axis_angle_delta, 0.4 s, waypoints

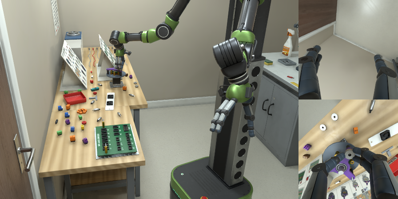R 419 -609 951, 4 5 -100, 71 70 7, 16, tips 0 -15 145, 12 19 146, -12 17 146. L 531 685 1185, 33 34 -88, -94 6 -33, 126, tips 0 75 145, 12 -74 147, -12 -74 147. Base. Camera 1101 1258 1654, -40 -81 -43, -90 44 1

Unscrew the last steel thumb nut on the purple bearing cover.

right position: 0.3 0.1 -0.1; rotation: -0.01 -0.02 1.00 23.5; gripper: 0.1; thumb: 0.0 1.3 -0.5; index: 0.0 -0.8 -0.3; middle: 0.0 -0.9 -0.3
left position: 0.0 0.0 0.0; rotation: -1.00 0.04 -0.02 0.2
base: 0.0 0.0 0.0
